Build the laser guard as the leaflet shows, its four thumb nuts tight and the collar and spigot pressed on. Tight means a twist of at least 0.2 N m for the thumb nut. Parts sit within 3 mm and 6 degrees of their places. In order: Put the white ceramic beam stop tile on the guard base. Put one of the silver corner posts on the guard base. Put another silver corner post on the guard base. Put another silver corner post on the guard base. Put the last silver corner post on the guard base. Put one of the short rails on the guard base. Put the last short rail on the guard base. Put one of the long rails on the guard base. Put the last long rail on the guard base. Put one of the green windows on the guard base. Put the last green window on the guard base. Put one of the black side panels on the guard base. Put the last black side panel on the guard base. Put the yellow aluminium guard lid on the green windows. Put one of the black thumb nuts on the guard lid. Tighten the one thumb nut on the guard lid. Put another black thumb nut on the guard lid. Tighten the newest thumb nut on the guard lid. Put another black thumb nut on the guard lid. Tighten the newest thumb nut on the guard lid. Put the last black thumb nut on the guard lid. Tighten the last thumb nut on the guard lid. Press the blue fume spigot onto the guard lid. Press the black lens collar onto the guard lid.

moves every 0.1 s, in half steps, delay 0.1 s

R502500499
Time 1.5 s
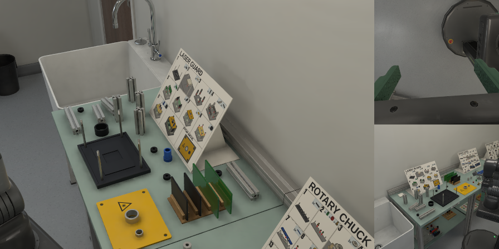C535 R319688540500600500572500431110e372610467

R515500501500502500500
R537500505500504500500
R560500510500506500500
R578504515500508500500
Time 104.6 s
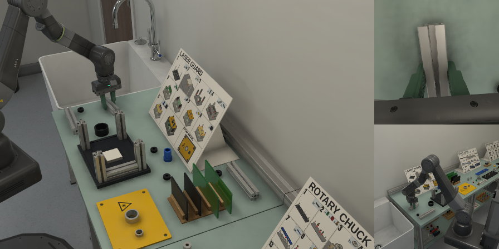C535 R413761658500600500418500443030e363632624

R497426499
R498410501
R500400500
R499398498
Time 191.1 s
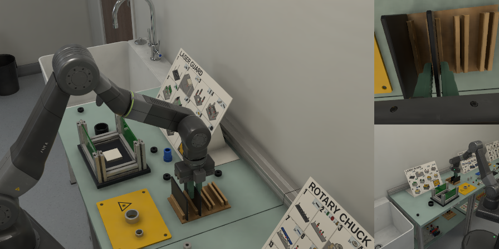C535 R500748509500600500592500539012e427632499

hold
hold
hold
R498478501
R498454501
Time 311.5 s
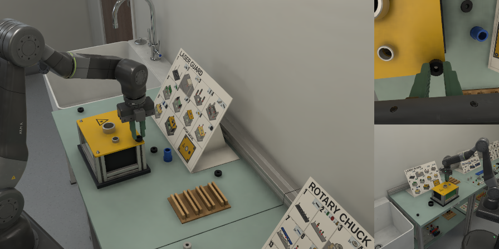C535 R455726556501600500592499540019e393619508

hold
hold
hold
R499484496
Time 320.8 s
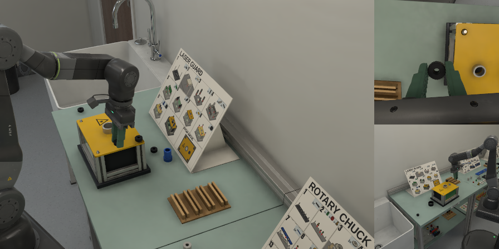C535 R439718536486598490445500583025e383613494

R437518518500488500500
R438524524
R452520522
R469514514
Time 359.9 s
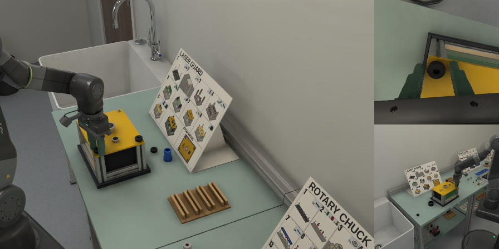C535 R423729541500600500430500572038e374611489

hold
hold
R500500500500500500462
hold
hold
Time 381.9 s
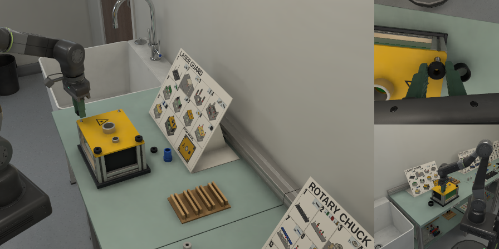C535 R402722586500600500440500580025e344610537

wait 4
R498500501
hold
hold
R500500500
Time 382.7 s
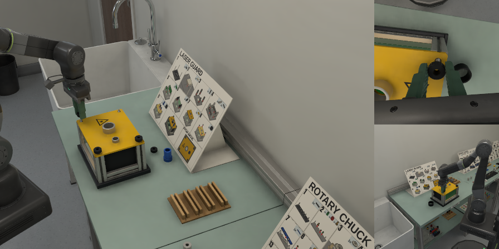C535 R402724586501600500440500580025e345610538

hold
R500502500
R498506501
R496510501
R496512501
R496512501
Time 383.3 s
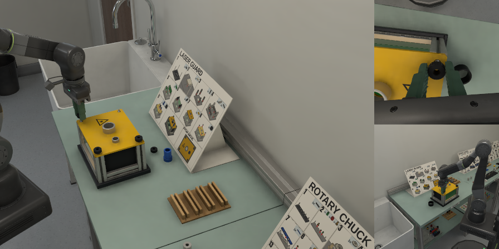C535 R401725586501600500440500580025e345610538

hold
hold
R500500500
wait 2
R500500500
R500502500
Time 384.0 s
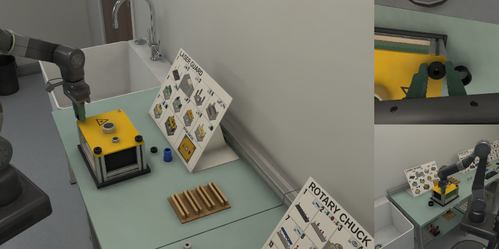C535 R401727586501600500440500580025e346610539

R503504501
hold
R500502500
R499504498
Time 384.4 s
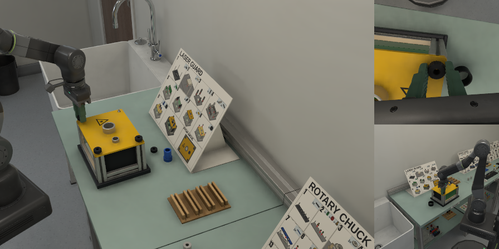C535 R401728586500600500440500580025e346610540

hold
hold
R499502498500526500500
R499504498500554500500
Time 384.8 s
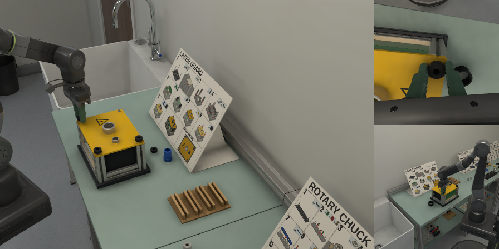C535 R401728586501600500441500581025e346610540

R499504498500578500500
R500504500500594500500
R497504499500600500500
R497504499500602500500
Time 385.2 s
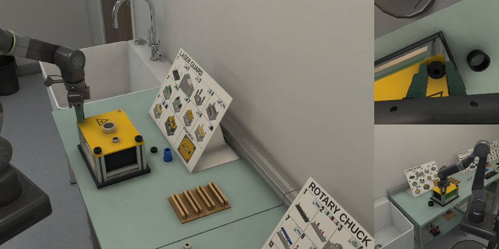C535 R402728586501600500498500600025e346610540

R498504501501604502500
R498504501501604502500
R498504501500602500500
R498504501500602500500
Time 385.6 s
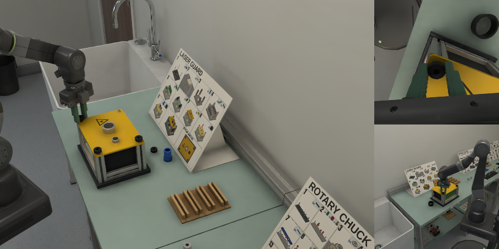C535 R402728586500600500568500574025e346610540

R498504501500602500500
R498504501500604500500
R498504501500604500500
R498504501500602500500
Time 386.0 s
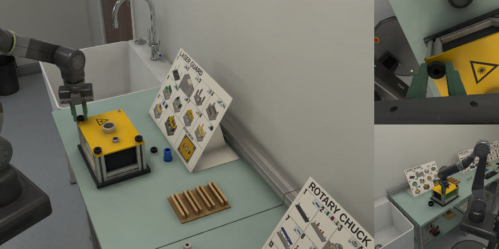C535 R401728585500600499600500506025e346610540

R499504503502602499500
R499504503502602499500
R501502502500602500500
R501502502500604500500
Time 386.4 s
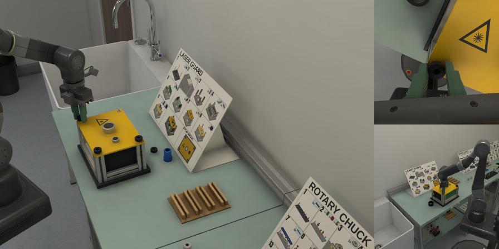C535 R401728585500600500577500436025e346610540

R501502502500604500500
R501502502502602499500
R501502502502602499500
R501504502500604500500
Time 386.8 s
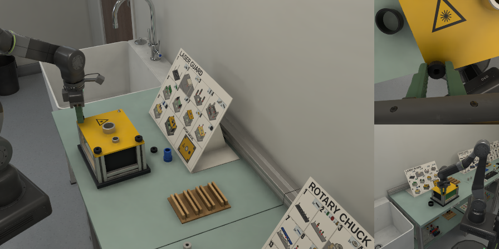C535 R401728585500600500512500401025e346610540

R501504502500604500500
R500504500500602500500
R500502500500602500500
R500502500500602500500
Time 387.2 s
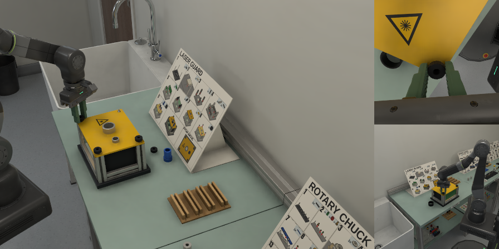C535 R401728586500600500440500420025e347610540

R500502500500602500500
R500504500500602500500
R500504500500602500500
R500504500500600500500
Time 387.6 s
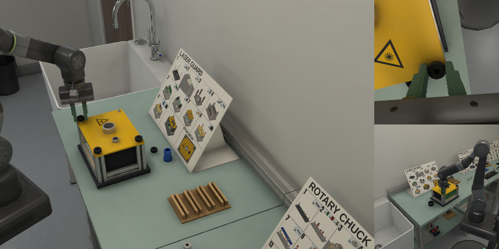C535 R401728586500600500401500484025e347610540

R498504501500582500500
R498502501500560500500
R498502501500532500500
hold
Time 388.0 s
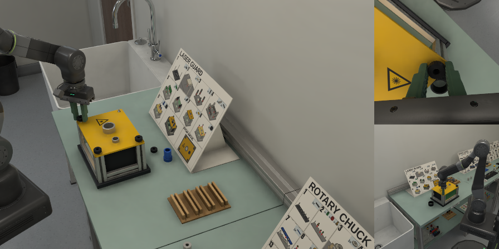C535 R401728586500600500407500537025e347610540

R498502501500502500500
hold
R498502501500500500515
R498502501500500500513
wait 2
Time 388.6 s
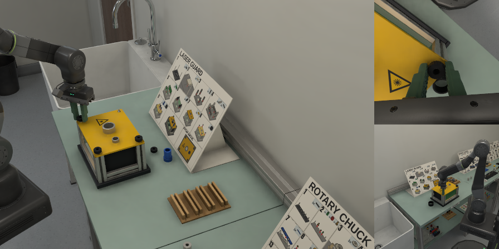C535 R401728586500600500408500539025e347610540

hold
hold
hold
hold
R499500498500474500500
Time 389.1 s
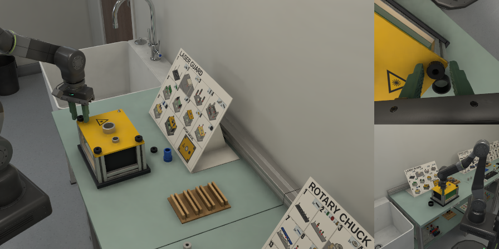C535 R401728586500600500408500539038e347611541

R499498498500446500500
R499498498500422500500
R499500498500406500500
R499500498500400500500
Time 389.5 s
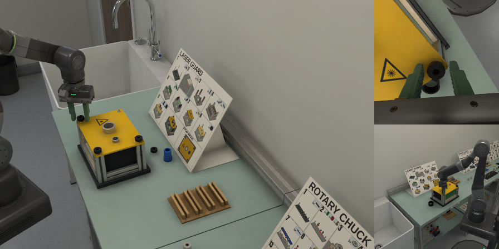C535 R401728586500600500400500504038e347610540

R500498500500398500500
R500498500500398500500
R500500500500398500500
R500500500500398500500
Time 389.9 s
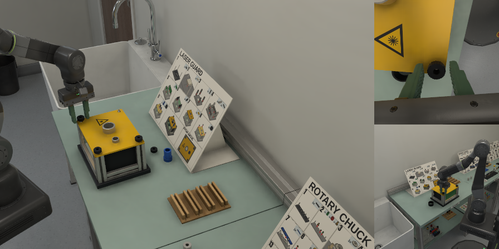C535 R401728586500600500425500434038e346610540

R500498500500398500500
R500498500500398500500
R502500499500398500500
R502500499500400500500
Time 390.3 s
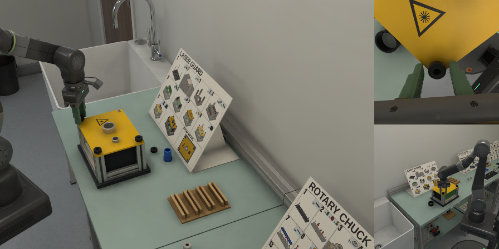C535 R401728586500600500482500402038e346610540

R500500500500400500500
R500498500500398500500
R500498500500398500500
R500498500500398500500
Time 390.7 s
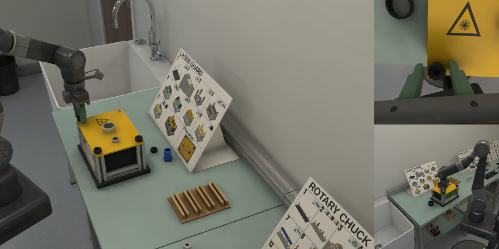C535 R402728586500600500563500422038e347610540

R498500501500398500500
R497500499500398500500
R499500498499398498500
R500498500499398498500
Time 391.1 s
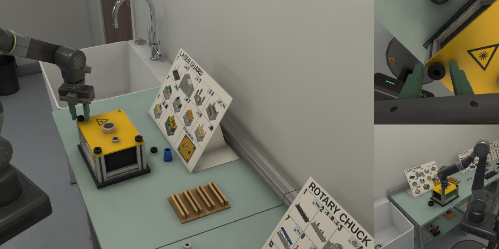C535 R402728586499600500599501487038e347610540

R500498500500398500500
R500498500500398500500
R500500500500398500500
R500500500500398500500
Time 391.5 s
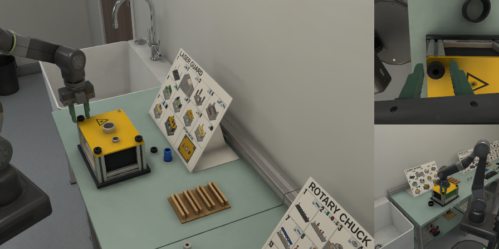C535 R402728586500600500586500552038e346610540

R499500498500398500500
R499500498500398500500
R500500500500398500500
R498498501500398500500
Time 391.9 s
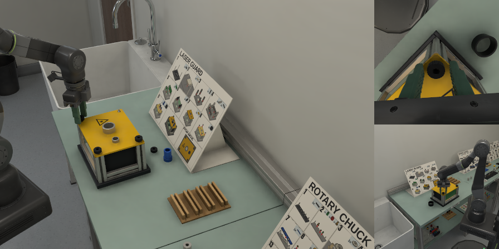C535 R402728586500600500525500597038e347610540

R498498501500402500500
R500498500500420500500
R500498500502442499500
R499498498502468499500
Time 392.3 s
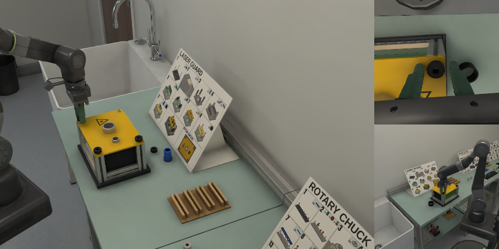C535 R401728586500600499449500586038e347610540

R499500498
hold
R500500500
R500498500500502500462
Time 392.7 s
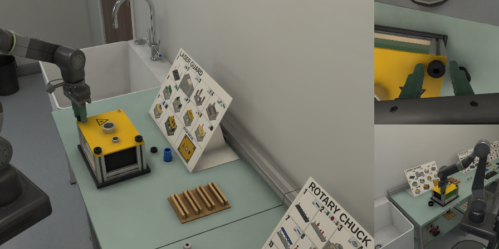C535 R401728586500600500437500578038e346610540

hold
hold
hold
hold
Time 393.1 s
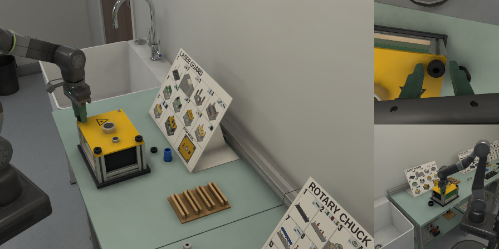C535 R401727586500600500438500578038e346610540

hold
hold
hold
R498502501500524500500
R498502501500552500500
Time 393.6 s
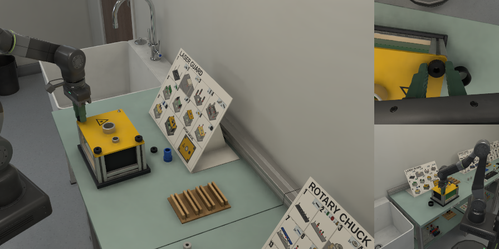C535 R402727586500600500438500578025e346610540

R498502501500578500500
R496504501500594500500
R496504501500602500500
R496502501500604500500
